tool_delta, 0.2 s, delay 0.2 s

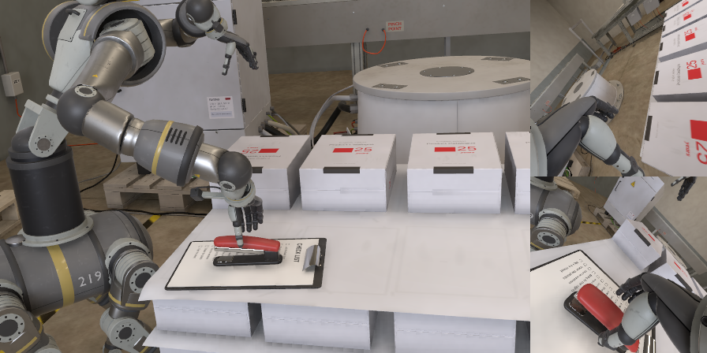R -100 553 1240, 0 100 0, 10 0 100, 61, tips 12 3 104, 18 76 106, 3 76 106, -11 77 103, -23 80 90. L -97 294 1791, 0 100 0, -84 0 -54, 81, tips 13 10 103, 18 -89 104, 3 -89 105, -11 -90 102, -24 -88 86. Camera 1222, -3 33 94, 100 9 0

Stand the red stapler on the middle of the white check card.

R500500461500500500510t500495500i500505500m500506500r500505500l500504499 L500500500
